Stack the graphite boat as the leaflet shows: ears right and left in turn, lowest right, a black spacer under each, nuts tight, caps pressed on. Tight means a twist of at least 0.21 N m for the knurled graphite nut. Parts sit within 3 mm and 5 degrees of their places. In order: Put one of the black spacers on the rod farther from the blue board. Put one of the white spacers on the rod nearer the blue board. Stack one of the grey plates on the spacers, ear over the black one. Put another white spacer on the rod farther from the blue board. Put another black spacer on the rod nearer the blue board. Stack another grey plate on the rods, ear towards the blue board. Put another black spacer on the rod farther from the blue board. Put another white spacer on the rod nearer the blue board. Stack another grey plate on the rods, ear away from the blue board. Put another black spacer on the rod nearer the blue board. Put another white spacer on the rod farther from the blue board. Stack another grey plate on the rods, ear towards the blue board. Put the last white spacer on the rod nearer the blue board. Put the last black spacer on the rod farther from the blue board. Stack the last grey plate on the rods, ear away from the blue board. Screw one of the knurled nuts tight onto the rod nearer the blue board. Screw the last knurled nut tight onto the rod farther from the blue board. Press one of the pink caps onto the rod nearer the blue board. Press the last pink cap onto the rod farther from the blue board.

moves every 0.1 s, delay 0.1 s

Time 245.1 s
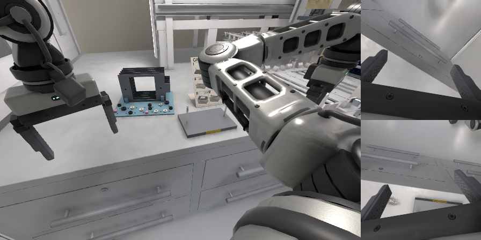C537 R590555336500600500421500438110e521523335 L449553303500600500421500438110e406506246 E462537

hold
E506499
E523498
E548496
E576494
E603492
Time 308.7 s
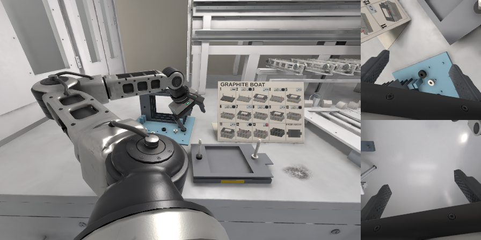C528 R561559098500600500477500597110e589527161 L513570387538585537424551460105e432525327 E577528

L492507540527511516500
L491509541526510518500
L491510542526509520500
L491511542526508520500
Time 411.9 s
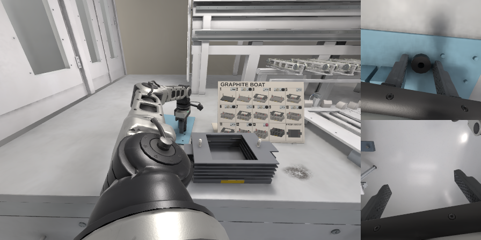C528 R561559098500600500477500597110e588526161 L503603418500600500467500406044e474534353 E577528

L500500500500500500460
L500500500500500500468
hold
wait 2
L500490500
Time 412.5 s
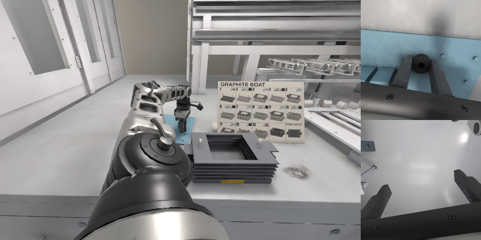C528 R561559098500600500477500597110e588526161 L503603418500600500467500406030e474534353 E577528

L500478498
L502466492e484494497
L505459484e478495494
L507459474500499500500
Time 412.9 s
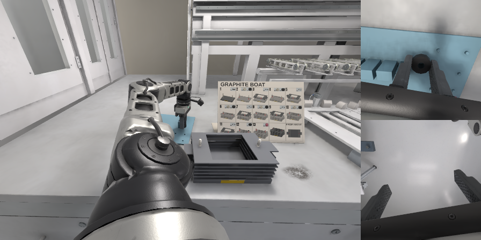C528 R561559098500600500477500597110e588526161 L503594416500600500467500406030e470533352 E577528

L508463466
L509466462
L510469460499499500500
L510475456
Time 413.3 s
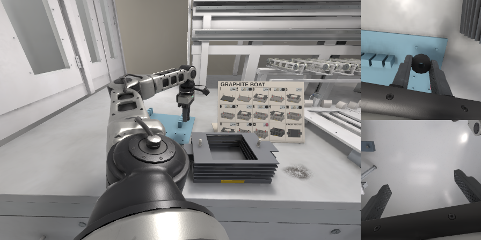C528 R561559098500600500477500597110e589526161 L507578403500600501468501405030e459530348 E577528

L509481452499499500500
L507488450
L506495449e483500490
L506502448499499500500e484502490
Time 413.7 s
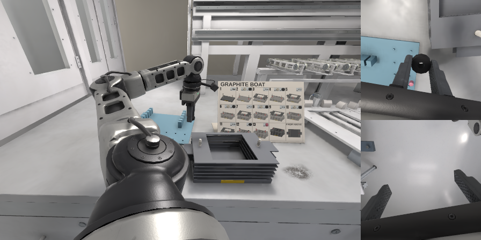C528 R561559098500600500477500597110e588526161 L510569383500600501469501405030e451528344 E577528

L505505449e487500491
L504505459e490499493
L503504471e494501496
L502503485e499501499
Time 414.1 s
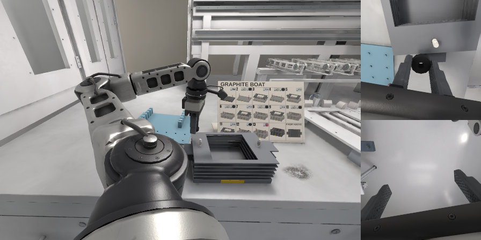C528 R561559098500600500477500597110e589526161 L512570363500600501470501405030e445528340 E577528

hold
L500501499499500500500
hold
L500500500
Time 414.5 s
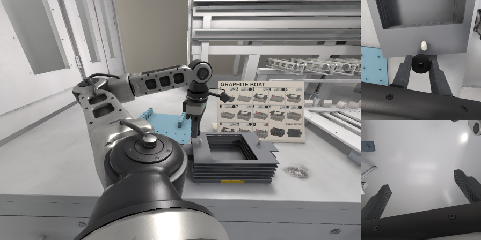C528 R561559098500600500477500597110e588526161 L513571359500600500470500405030e445528339 E577528

hold
L503501499
L507502497
L510503496
L510504496
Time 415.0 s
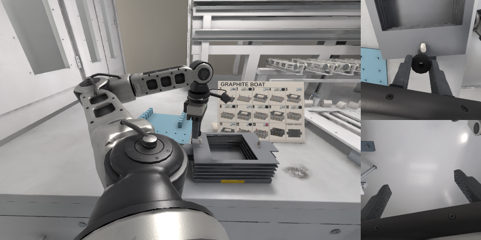C528 R561559098500600500477500597110e589526161 L514571359500600500470500405030e446528340 E577528

L508504497
L504505499
L501506500
L499507500
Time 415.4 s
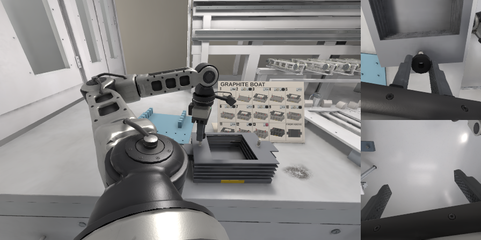C528 R561559098500600500477500597110e588526161 L517573357500600500470500405030e448528342 E577528

L499508501
L500511501
L500512500
L500511500
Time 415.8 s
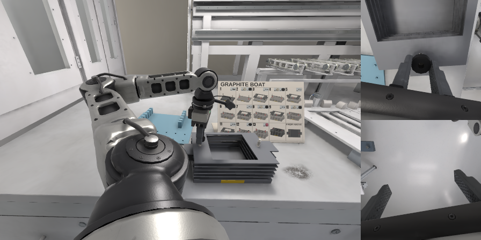C528 R561559098500600500477500597110e588526161 L517577358500600500470500405030e447528341 E577528

L500508500500506500500
L500504500500518500500
L501501500500533499500
L501501500500548500500e501504501
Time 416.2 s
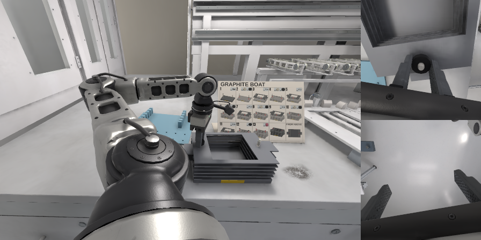C528 R561559098500600500477500597110e589526161 L517580358500600500459500409030e447528341 E577528

L501501500500557500500
L500501499500559500500
L500501499500559500500e500503500
L500501499500560500500
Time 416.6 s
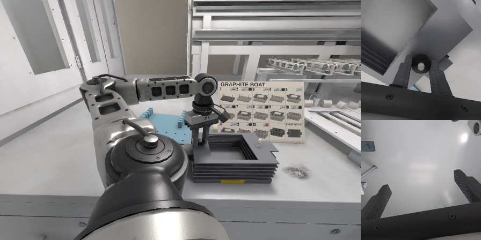C528 R561559098500600500477500597110e588526161 L517580358500600500407500464030e447528341 E577528

L500501499499560500500
L499501499499560500500e500502500
L499501499500560500500
L499501499500560500500
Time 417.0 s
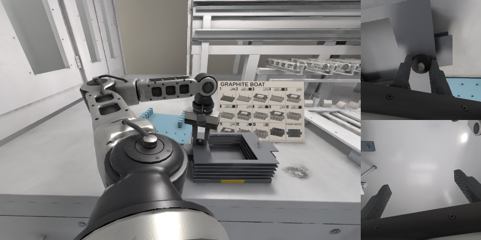C528 R561559098500600500477500597110e588526161 L517580358500600500413500549030e447529341 E577528

L498501499500559501500e499504500
L498501500500559501500
L499501501500560501500
L499501501500560500500
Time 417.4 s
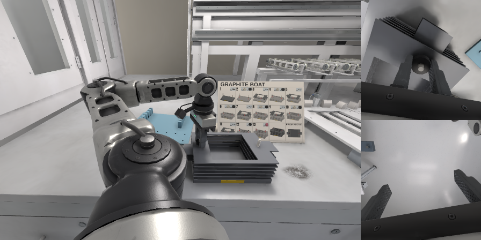C528 R561559098500600500477500597110e588526161 L517580358500600500483500599029e447531341 E577528

L499501501500559500500e500502500
L499501501500559501500
L499501501500559500500
L499501501501559500500e500504500
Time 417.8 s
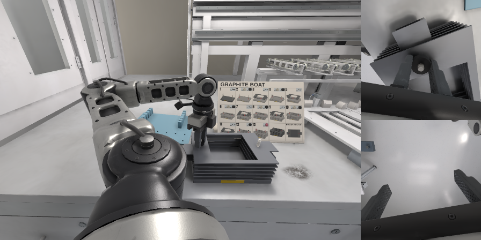C528 R561559098500600500477500597110e588526161 L517580357500600500566500575029e447531342 E577528

L499501501501559500500
L499501501500559500500
L499501501501559500500
L499501501501559500500e500503500
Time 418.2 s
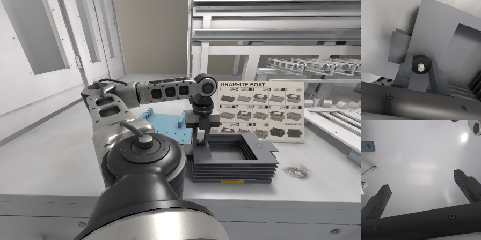C528 R561559098500600500477500597110e588526161 L517580357500600500600500497029e447531342 E577528

L499501501500553500500
L499501501500541500500
L500501501500526500500
L500501501500512500500
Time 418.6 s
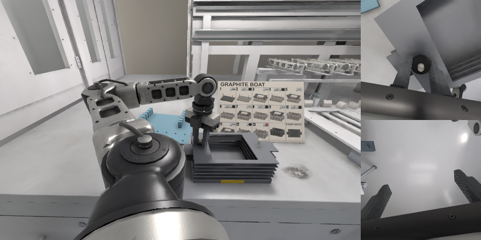C528 R561559098500600500477500597110e588526161 L517580357500600500570500429029e447532342 E577528

hold
hold
L499501501500487500514
L499501501500472500511
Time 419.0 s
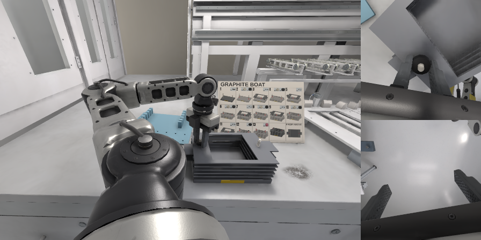C528 R561559098500600500477500597110e588526161 L517580357500600500562500422029e447532342 E577528

L500501501500457500500e500500500
L501499500500446500500
L500499500500442500500e500501500
L500500500500441500500
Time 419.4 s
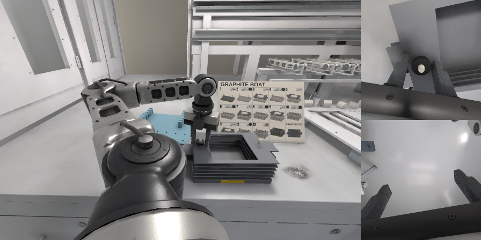C528 R561559098500600500477500597110e588526161 L517580358500600500598500480040e447531341 E577528

L500500500500440500500
L500500500500440500500e500499500
L500500499500441500500
L500500500500441500500
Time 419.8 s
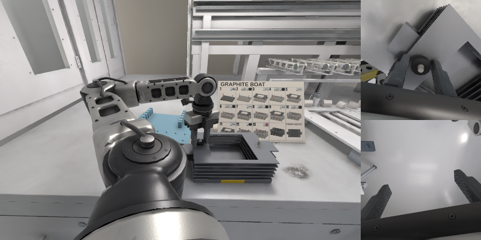C528 R561559098500600500477500597110e588526161 L517580358500600500584500555040e447531341 E577528

L500500500500440501500e501499501
L501500500500440500500
L501500500500441500500
L500500500500441500500e499501500
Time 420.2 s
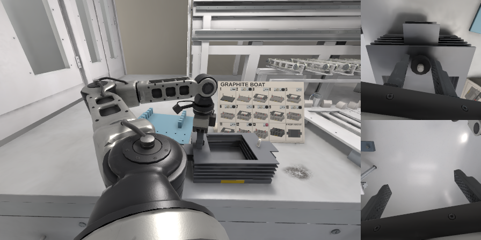C528 R561559098500600500477500597110e588526161 L517580358500600500511500599040e447530341 E577528

L500500500500440500500
L500500500500440500500
L500500500500441500500
L500500500500441500500e500499500
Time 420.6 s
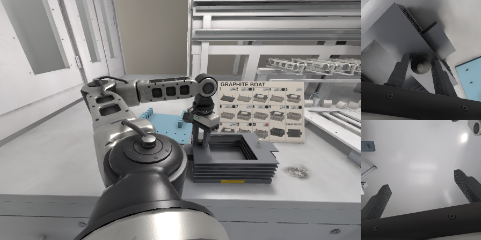C528 R561559098500600500477500597110e589526161 L517580358500600500429499571040e447530342 E577528

L500500500500440500500
L500499499500440499500e501502500
L500499499500440499500
L500500500500443500500
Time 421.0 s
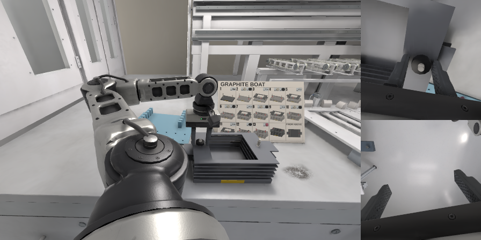C528 R561559098500600500477500597110e588526161 L517580357500600500402500479040e447529341 E577528

L500501500500453500500
L501500500500468500460
L500500500500494500500
L500500500500519500500e499503500
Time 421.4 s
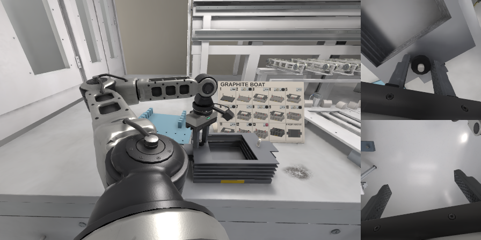C528 R561559098500600500477500597110e588526161 L517580357500600500430500429029e447528341 E577528

L500500500500540500500
L500500500500554500500
L500500500500559500500e502504501
L500500500500559500500
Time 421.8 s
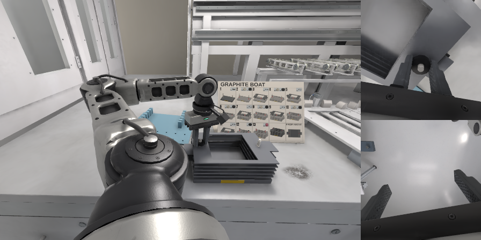C528 R561559098500600500477500597110e589526161 L517580357500600500401500483029e447529341 E577528

L501500500500559500500
L501500500500560500500
L501500500500560500500e502502501
L501500500500560500500
